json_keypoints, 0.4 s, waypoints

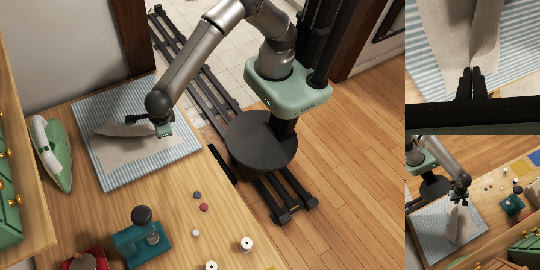R 595 108 78, -5 -33 -94, -14 -93 33, 2. Camera 753 709 916, -26 -50 -82, -88 48 -1
{"arm": {"points": [601.5, 147.7, 191.3, 596.9, 118.3, 74.5, 593.9, 97.7, 81.9]}}

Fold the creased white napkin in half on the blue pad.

{"arm": {"points": [605.1, 192.8, 157.6, 598.8, 154.7, 43.4, 595.4, 135.1, 52.2]}}
